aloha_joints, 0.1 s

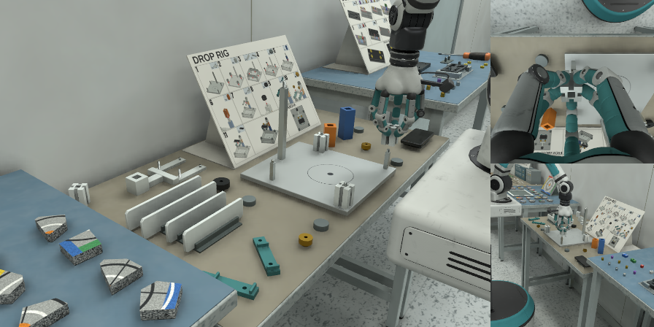R joints 48 17 123 0 40 -83, 350 -316 119, 0 0 -100, 82 58 0, 25, tips 0 -19 145, 16 -6 146, 11 15 146, -15 19 147, -20 -7 146. Torso joints 626. Base. Camera 36 642 471, 56 -71 -42, -79 -62 0
[0.831, 0.300, 2.152, 0.005, 0.692, -1.452, 0.16, 0.000, -0.019, 0.145, 0.016, -0.006, 0.146, 0.011, 0.015, 0.146, -0.015, 0.019, 0.147, -0.020, -0.007, 0.146, 0.626, 0.000, 0.000, 0.000]

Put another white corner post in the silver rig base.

[0.828, 0.309, 2.155, 0.004, 0.680, -1.447, 0.06, -0.001, -0.016, 0.144, 0.010, 0.003, 0.141, -0.002, 0.006, 0.137, 0.000, 0.000, 0.134, -0.007, 0.005, 0.137, 0.626, 0.000, 0.000, 0.000]
